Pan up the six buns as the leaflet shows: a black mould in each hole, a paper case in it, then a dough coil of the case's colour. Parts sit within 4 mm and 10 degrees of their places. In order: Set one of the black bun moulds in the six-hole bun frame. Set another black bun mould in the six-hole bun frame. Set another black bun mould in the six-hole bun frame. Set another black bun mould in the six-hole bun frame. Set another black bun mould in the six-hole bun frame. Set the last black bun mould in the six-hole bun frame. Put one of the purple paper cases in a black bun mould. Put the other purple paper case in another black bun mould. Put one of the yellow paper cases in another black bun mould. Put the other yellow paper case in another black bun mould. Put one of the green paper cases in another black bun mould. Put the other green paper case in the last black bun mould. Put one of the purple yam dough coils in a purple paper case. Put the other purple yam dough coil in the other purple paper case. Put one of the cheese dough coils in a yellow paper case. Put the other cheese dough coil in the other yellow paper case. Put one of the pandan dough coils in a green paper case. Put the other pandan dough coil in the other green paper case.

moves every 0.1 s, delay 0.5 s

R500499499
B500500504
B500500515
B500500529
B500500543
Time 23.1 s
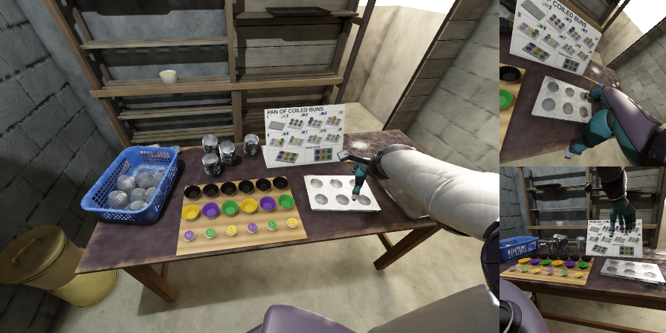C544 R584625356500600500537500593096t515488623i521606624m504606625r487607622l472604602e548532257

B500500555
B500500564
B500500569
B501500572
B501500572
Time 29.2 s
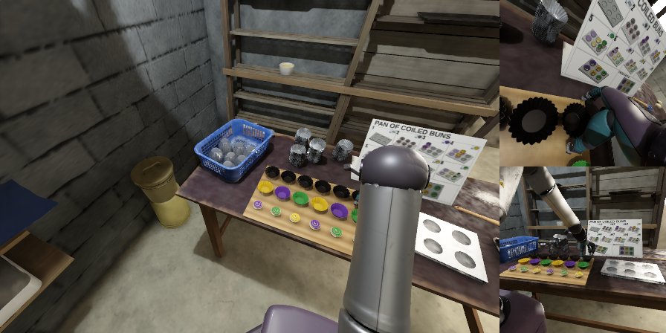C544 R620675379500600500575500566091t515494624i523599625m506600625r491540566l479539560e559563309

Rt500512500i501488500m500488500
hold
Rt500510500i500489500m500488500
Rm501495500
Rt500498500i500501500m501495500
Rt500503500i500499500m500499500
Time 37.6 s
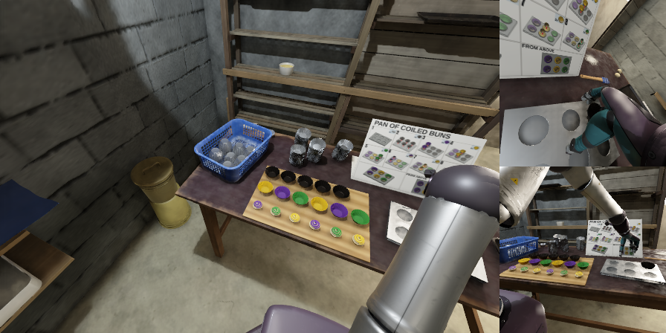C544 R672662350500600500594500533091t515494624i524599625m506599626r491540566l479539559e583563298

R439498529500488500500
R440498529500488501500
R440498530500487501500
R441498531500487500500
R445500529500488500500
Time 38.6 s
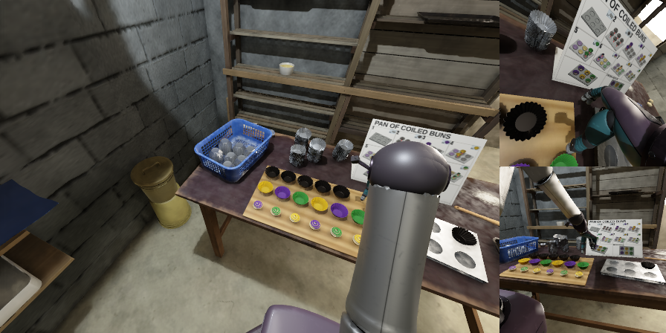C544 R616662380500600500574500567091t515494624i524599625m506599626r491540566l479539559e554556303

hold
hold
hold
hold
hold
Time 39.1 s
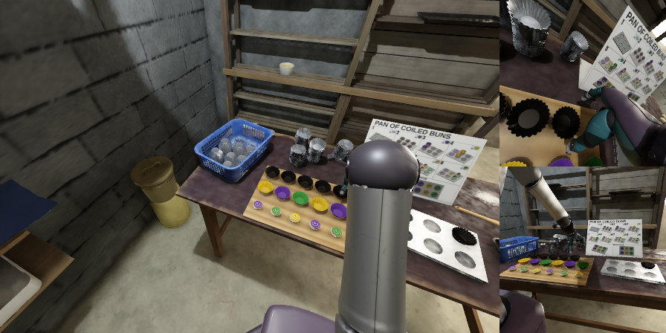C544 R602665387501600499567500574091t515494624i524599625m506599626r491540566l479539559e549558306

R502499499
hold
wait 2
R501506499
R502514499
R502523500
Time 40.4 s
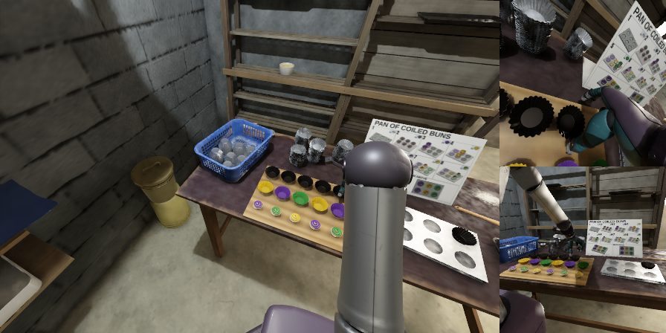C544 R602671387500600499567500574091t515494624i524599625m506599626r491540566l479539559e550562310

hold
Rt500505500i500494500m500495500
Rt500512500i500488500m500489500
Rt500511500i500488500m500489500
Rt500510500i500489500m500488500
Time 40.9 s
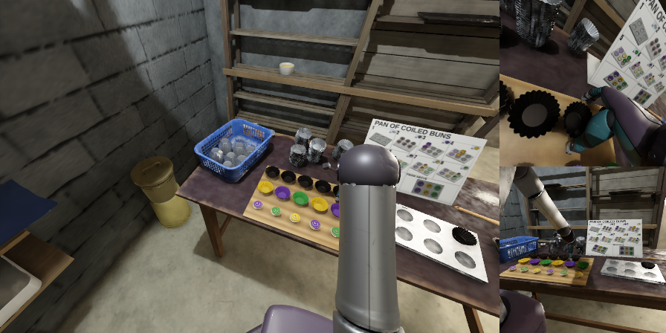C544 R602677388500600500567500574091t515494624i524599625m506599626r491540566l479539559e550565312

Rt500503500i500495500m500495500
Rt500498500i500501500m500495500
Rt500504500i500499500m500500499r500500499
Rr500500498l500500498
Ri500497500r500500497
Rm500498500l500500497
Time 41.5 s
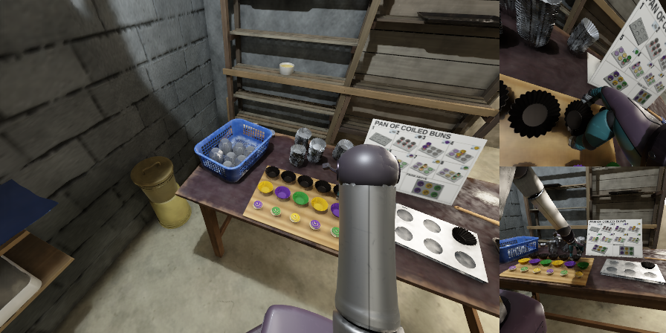C544 R602677388500600500567500574067t515505625i524587625m506586626r491540566l479539559e550565312

Rt501504500r499501498
Rr499501498l500501498
Ri499497500
hold
R500498499
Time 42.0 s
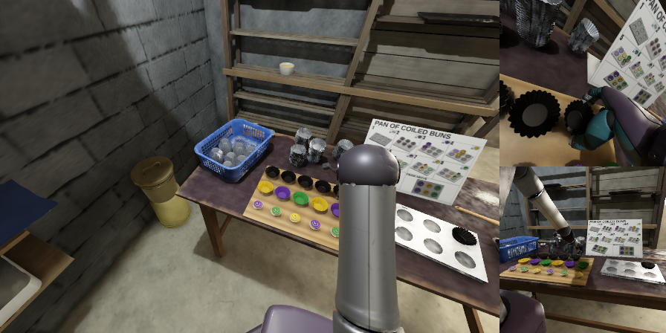C544 R602677388500600500567500574065t515506624i524587625m506585625r491540563l479539557e550565312

R500492499
R501483499
R507472496501501500500
R514466493501503500500
R528468486500506501500
R540474479500508501500
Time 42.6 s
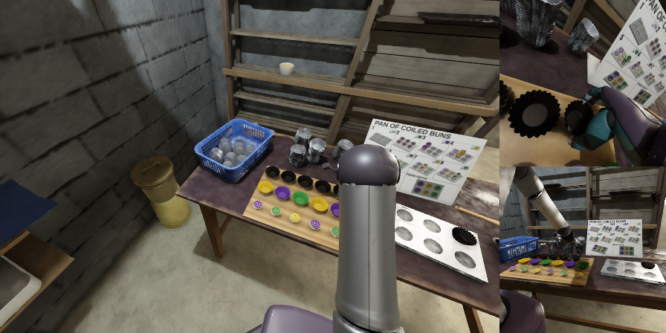C544 R602677388500600500567500574064t515506624i524586625m506584625r490541561l478540555e550564311

R550483474500511500500
R556489471500512500500
R559494468500513500500
R562496466500512500500
R563497464500512500500
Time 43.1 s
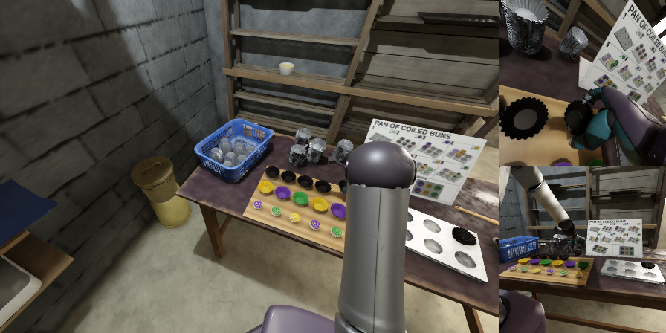C544 R606666386500600500569500572064t515506624i524586625m506584625r490541561l478540555e551559307

R563499463500513500500t499504500i500497500
R563499464500513500500e533507493
R562501465500512499500
R562502467500512499500
R561504469500511500500
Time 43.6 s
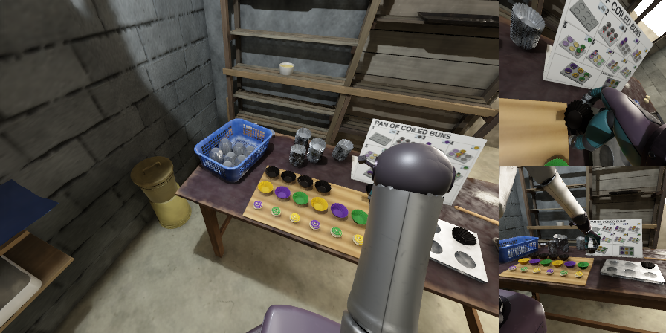C544 R630661374500600500581500559064t515506624i524586625m506584625r490541561l478540555e561557303

R556505471500510500500
R549506473500509500500
R538508478500507499500
R528510484500505499500
R516510491500503499500
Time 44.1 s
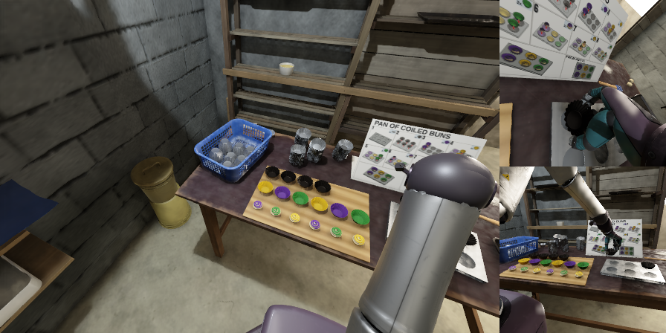C544 R660662357500600500591500541064t514506624i524586625m506584625r490541561l478540555e578562299

R508507495
hold
R500501499
hold
Rt501504500
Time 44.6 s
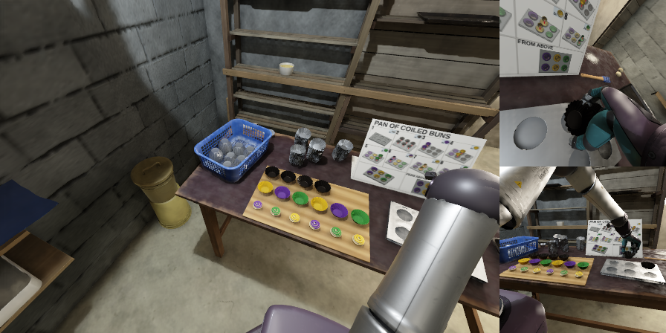C544 R679666348500600500595500531064t514506624i524586625m506584625r490541561l478540555e588568298

hold
hold
hold
R498499500
hold
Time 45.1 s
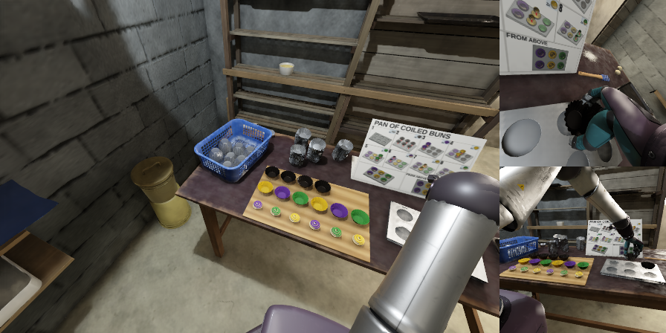C544 R680667347500600500595500530064t514506624i524586625m506584625r490541561l478540555e589569299

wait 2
R499506498
R499514497
R499520497
R499521498
R499519499
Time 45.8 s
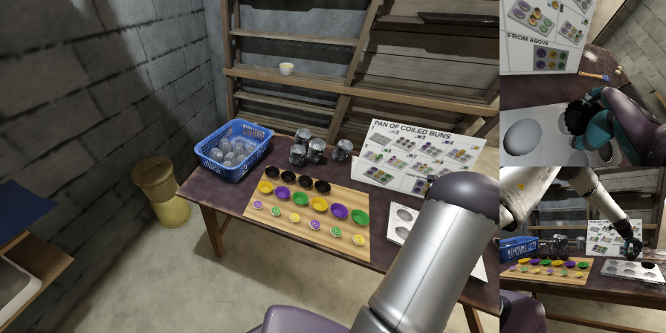C544 R680667347500600500595500530064t515506624i524586625m506584625r490541561l478540555e588569299

R499516500501500500500
R499511500
R500505499
R500502499
hold
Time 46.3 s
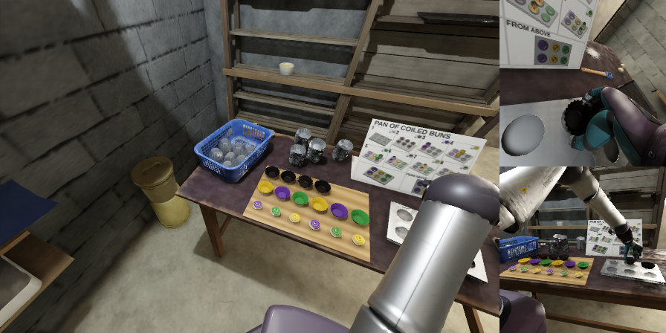C544 R680674347500600500595500530064t515506624i524586625m506584625r490541561l478540555e590572300

hold
R499499499
hold
Rt501503500i500498500m500499500
Rt500501500i500499500m500499500
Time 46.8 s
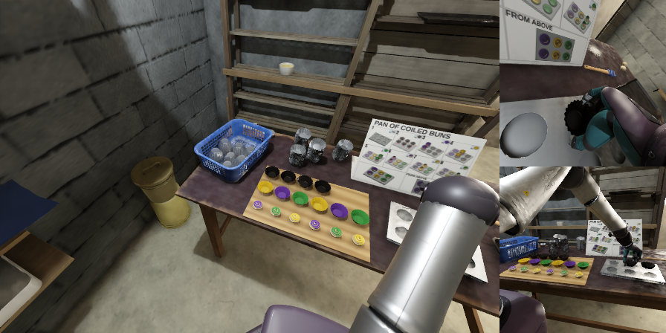C544 R680678347500600500595500530064t515506624i524586625m506584625r490541561l478540555e591574301

R499498499t500499500i500501500m500501500
Rt500497500i500503500m500503500
Rt500495500i500505500m500506500
Rt500487500i500512500m500515500r500500502l500500502
Rt500491500l500499503
Rr500499503
R500497500r500500502l501499502
R500491500r500500502
R499483500
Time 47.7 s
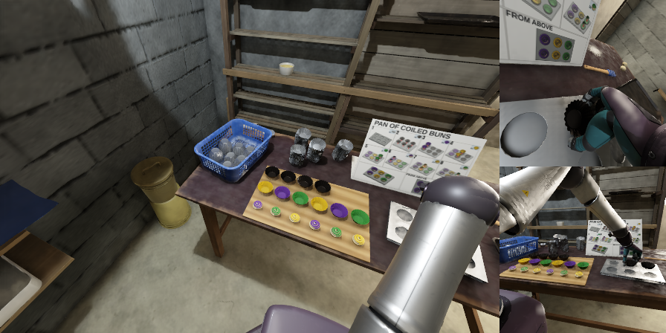C544 R680678347500600500595500530080t515498625i524594625m506592625r490541562l478540556e591574301

R495473502r500500501l500500501
R488466505500499500500
R475467511500497500500
R463473517500495500500
R452480524500493500500
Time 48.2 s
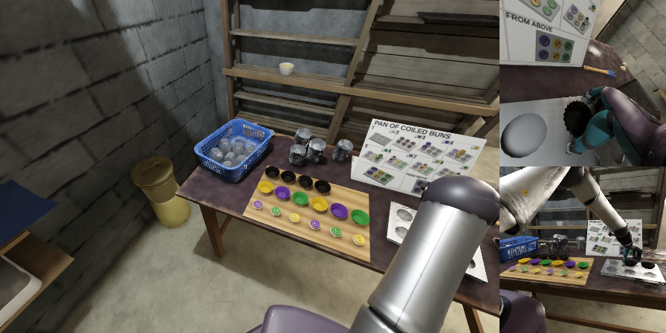C544 R680676347500600500596500530091t515494624i524600625m506600625r490540565l479539559e591574301

R445486528499492500500
R441493530499491501500
R440498530500491501500
R440500529500491500500
R439499527500491500500
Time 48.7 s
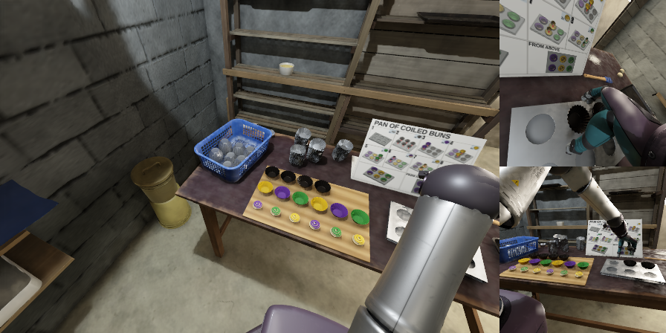C544 R668663353500600501594499535091t515494624i524600625m506600625r490540566l478539560e580564300

R437500527500490500500
R436500527500490500500
R437499528500490500500
R438497528500490501500
R439497530500490501500
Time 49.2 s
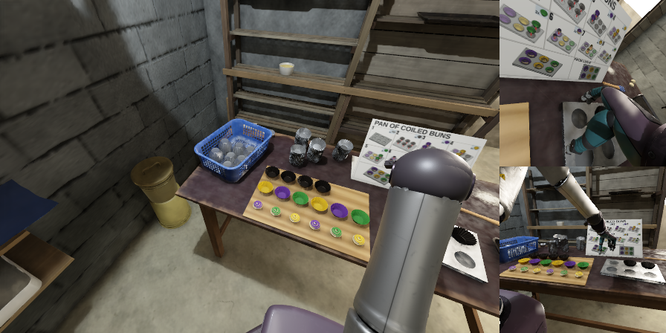C544 R642662366500600500588500547091t515494624i524600625m506600625r490540566l478539560e565558303

R439498531500490500500
R439501530500490500500
R441502528500490500500
R446503525500490500500
R452503523500491500500
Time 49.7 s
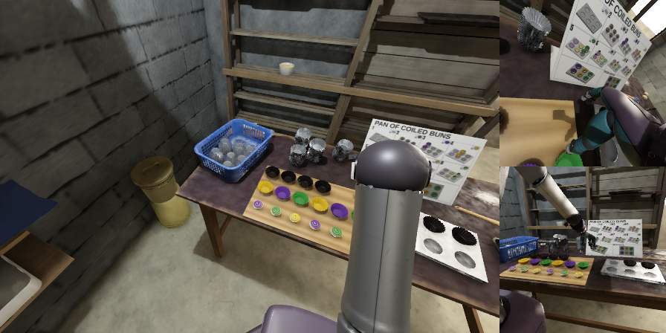C544 R615661379500600500580500560091t515494624i524600625m506600625r490540566l478539560e550556305

R462506518500494501500
R472509513500496501500
R484509507
R493507504501498500500
hold
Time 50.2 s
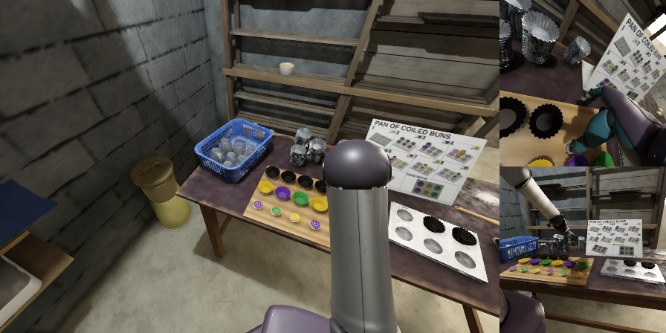C544 R590662392501600500570500571091t515494624i524600625m506600625r490540566l478539560e538558307

hold
hold
hold
hold
hold
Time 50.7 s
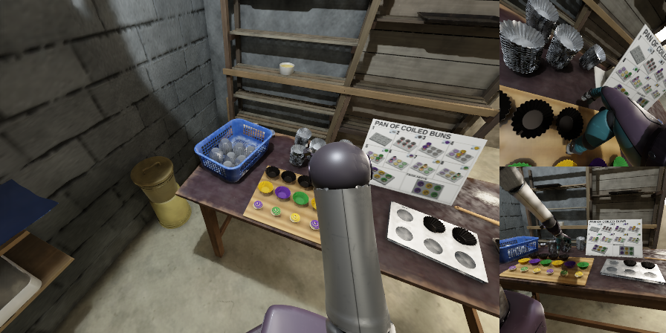C544 R582666396500600500567500574091t515494624i524600625m506600625r490540566l478539560e535561309

R502499498
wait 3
R500507499
R500514499
R499522498
R499524499
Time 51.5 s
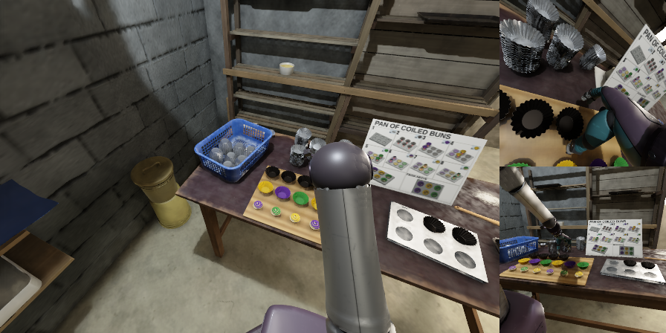C544 R583666395500600500567500574091t515494624i524600625m506600625r490540566l478539560e535561309

R499522498
R500517499
hold
hold
R500500499
hold
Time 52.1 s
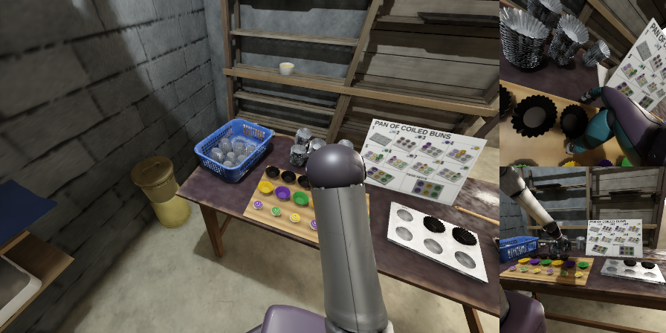C544 R582672395500600500567500574091t515494624i524600625m506600625r490540566l478539560e535565312

hold
Rt500507500i500493500m500494500
Rt500513500i500487500m500488500
Rt500512500i500488500m500488500
Rt500511500i500495500m500488500
R501499499t500504500i500498500m500499500r500500499l500500499
Rr500500497l501500498
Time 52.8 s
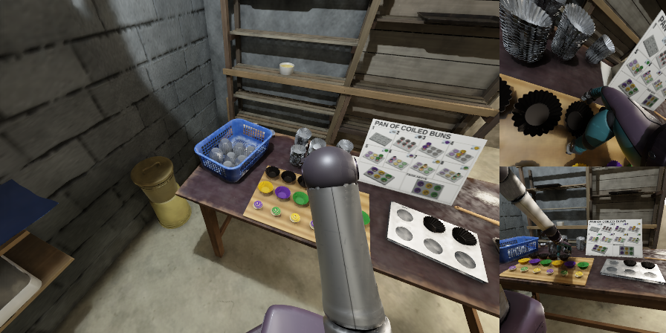C544 R582677395500600500567500574090t515494624i524599625m506600625r490540566l478539560e534567314

Rl501500497
Rt500505500i499495500m500498500r500500497
Rr500501498l500501498
hold
hold
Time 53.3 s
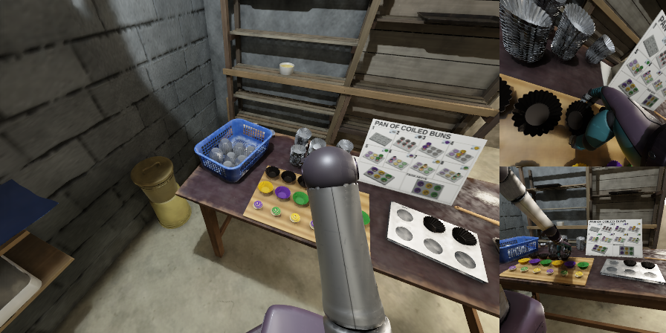C544 R582677395500600500567500574066t515506624i524588625m506586625r490540566l478539559e534567314

R500492498
R501484498
R506472496500501500500
R513466494500502500500
R527466487500504500500
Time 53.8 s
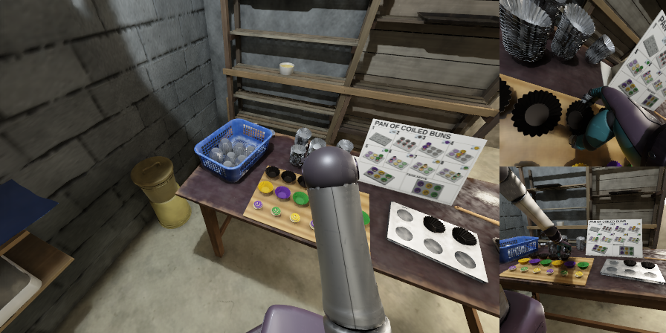C544 R582677396500600500567500574065t515507624i524587625m506587625r490541562l479540556e534567314

R541472481500506500500
R551481475500508500500
R555490471500509500500
R557497469500509500500
R560500469500510500500
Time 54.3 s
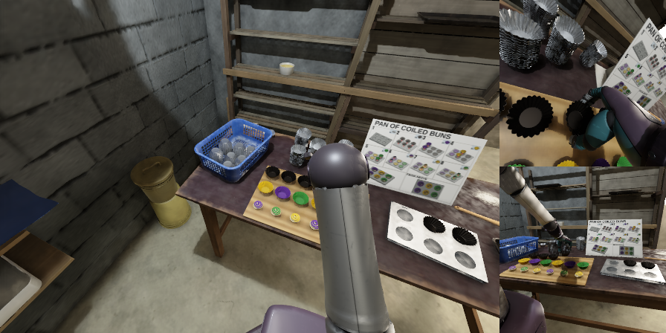C544 R585668394500600500568500573065t515507624i524587625m506587625r490541562l479540556e535563310

R562501470500510500500
R564500471500510500500
R564500472500509500500
R563501472500509500500
R561502472500509500500
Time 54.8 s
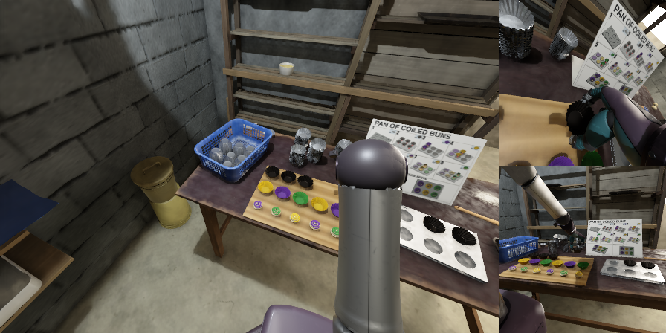C544 R610662382500600500578500563065t515507624i524587625m506587625r490541562l479540556e548557305

R560502471500509500500
R556503473500508500500
R551506475500507499500
R539509480500505499500
R527511485501504500500
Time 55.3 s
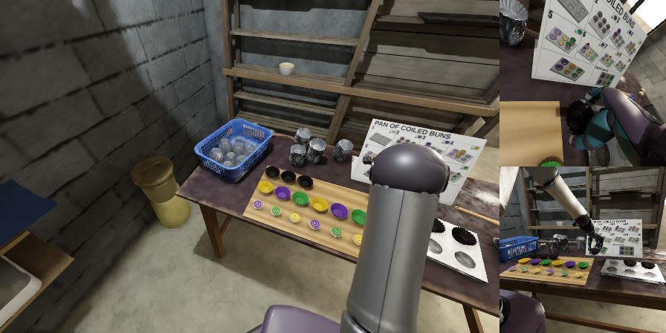C544 R635663371500600500585500553065t515507624i524587625m506586625r490541562l479540556e560558304

R515509492501502500500
R507506496t502505501r500500499l500500499
hold
hold
hold
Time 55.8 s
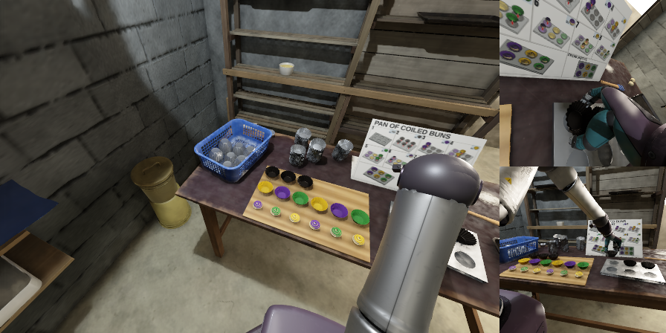C544 R657666360500600500590500543065t515507624i524587625m506586625r490541562l479540556e575563303

Rt499505500
hold
hold
R500499499
R500503499
R500510499
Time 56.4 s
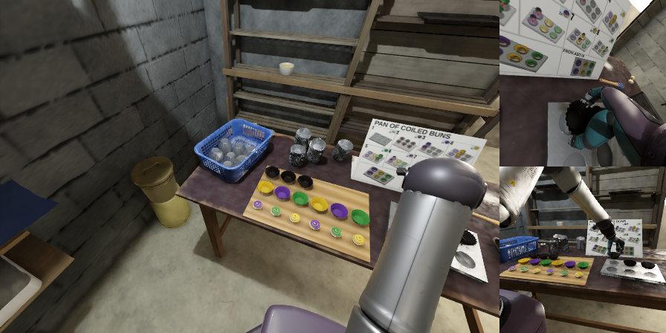C544 R659668360500600500591500542065t516506625i524587625m506586625r490541561l478540555e577564303

R500517499
R500521498
R500520498
R500517498
R500513499
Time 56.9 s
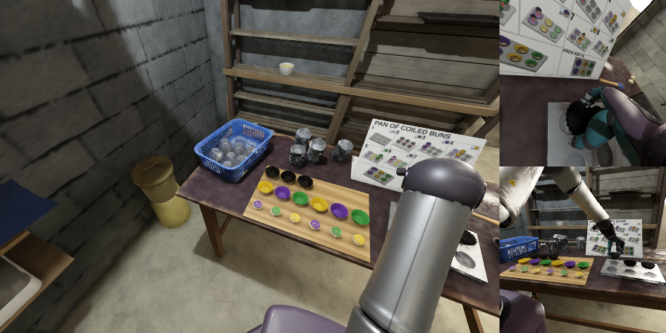C544 R659669360500600500591500542065t515506625i524587625m506586625r490541561l478540555e577565303

R500508499
hold
R500501499
hold
hold
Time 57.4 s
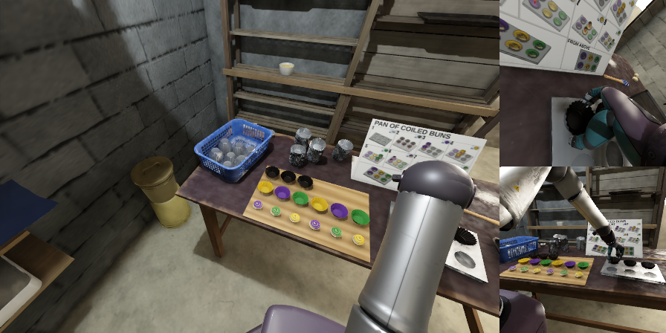C544 R660677359500600500591500542065t515506625i524587625m506586625r490541561l478540555e579570306

hold
hold
R499500499
hold
hold
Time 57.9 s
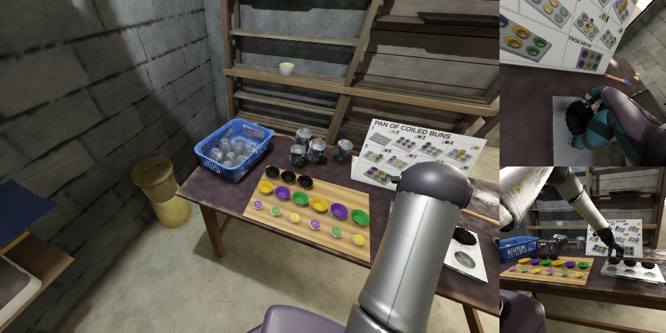C544 R660678359500600501591500542065t515506625i524587625m506586625r490541561l478540555e579570306

Rt500502500i500498500
R499499499t500499500i500499500m500499500
Rt500498500i500502500m500502500
Rt500496500i500505500m500504500
Rt500490500i500512500m500513500r500500501l500500501
Rt500490500i500511500m500515500r500500502l500500502
Ri500506500m500513500r500500503
R500498499m500505500l500500502
R500492499m500498500r500500502
R499483500r500500502l501500501
R495472502m500497500l501500501
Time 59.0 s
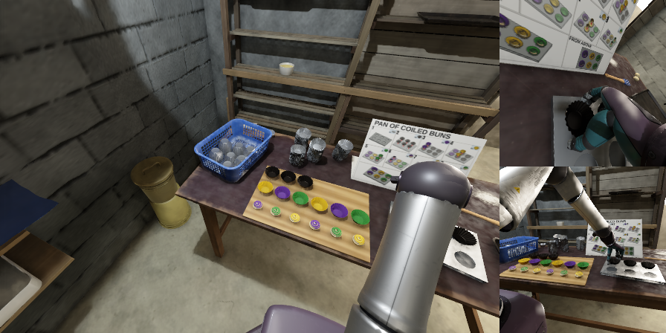C544 R659678359500600500591500542088t514496625i524599625m506598625r490541562l478540556e579570306

R489465505500499500500e488480490
R476466510500498500500r500499501l500499501e481479492
R463471516500497500500
R451481522499495500500
R445489524499494500500
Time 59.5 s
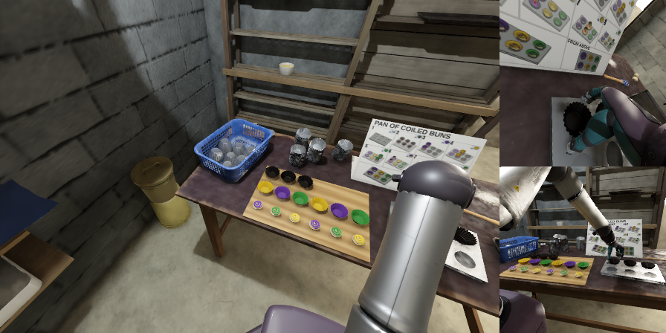C544 R659675359500600500591500542092t515493625i524600625m506601625r490541565l478540558e579569305

R441496525500494500500
R440499525500494500500
R440500527500494500500
R441500528500493500500
R441500528500493500500
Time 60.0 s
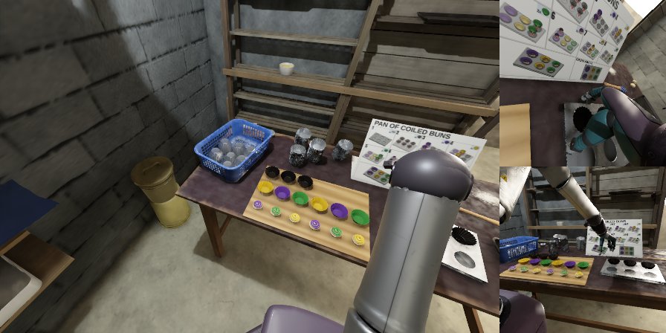C544 R646663366500600500589500546091t515494625i524600625m506600625r490540566l478539559e569560303

R441501528500493501500
R441500526500493501500
R441499524500493500500
R440497522500493500500
R439497522500493500500
